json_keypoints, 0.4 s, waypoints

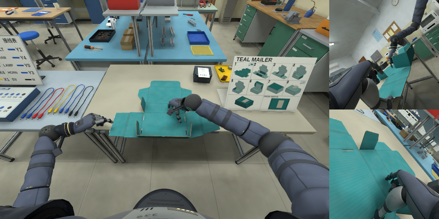R 574 -32 11, 3 2 -100, 86 52 4, 77, tips 14 -19 119, 15 103 124, 6 44 75, -10 40 66, -22 39 60. L 442 305 48, 31 -63 -71, -31 64 -71, 43, tips 16 -7 120, 15 -87 120, 6 -44 74, -10 -40 66, -21 -39 59. Base. Head 2 50. Camera 124 3 586, 64 3 -77, 4 -100 0
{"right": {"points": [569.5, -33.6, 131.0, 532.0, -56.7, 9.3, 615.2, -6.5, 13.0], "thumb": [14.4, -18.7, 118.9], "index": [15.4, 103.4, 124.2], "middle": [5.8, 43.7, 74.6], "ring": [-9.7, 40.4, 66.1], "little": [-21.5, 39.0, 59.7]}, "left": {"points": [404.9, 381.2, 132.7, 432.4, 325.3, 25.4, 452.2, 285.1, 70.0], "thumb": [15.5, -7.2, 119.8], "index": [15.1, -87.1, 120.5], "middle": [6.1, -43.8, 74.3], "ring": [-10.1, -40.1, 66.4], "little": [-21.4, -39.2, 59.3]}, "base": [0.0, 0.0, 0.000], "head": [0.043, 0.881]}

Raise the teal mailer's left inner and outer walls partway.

{"right": {"points": [569.2, -34.0, 115.3, 534.5, -55.4, -4.8, 604.4, -13.0, -4.7], "thumb": [14.4, -16.2, 120.1], "index": [17.5, 91.6, 127.1], "middle": [6.0, 43.7, 74.8], "little": [-21.3, 39.0, 59.8]}, "left": {"points": [407.3, 356.7, 107.8, 436.8, 295.2, 4.1, 454.9, 257.1, 51.0], "thumb": [15.4, -7.3, 119.8], "index": [15.1, -87.0, 120.5], "middle": [6.1, -43.9, 74.3], "ring": [-10.2, -40.3, 66.7], "little": [-21.3, -38.5, 60.0]}}
